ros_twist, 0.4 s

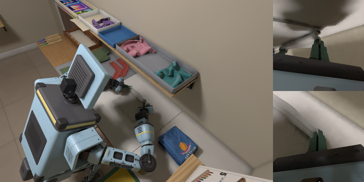R 637 -160 811, 75 43 -51, 64 -66 39, 3. L 637 86 810, 75 -43 -50, 64 67 39, 3. Base. Camera 66 -647 1831, 44 49 -75, 77 -64 3

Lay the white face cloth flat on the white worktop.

right_twist: {linear: {x: -0.052, y: -0.002, z: -0.018}, angular: {x: -0.02, y: -0.04, z: 0.05}}
right_gripper: {position: 0.000}
left_twist: {linear: {x: -0.050, y: 0.001, z: -0.019}, angular: {x: 0.03, y: -0.03, z: -0.05}}
left_gripper: {position: 0.004}
cmd_vel: {linear: {x: 0.000, y: 0.000}, angular: {z: 0.000}}
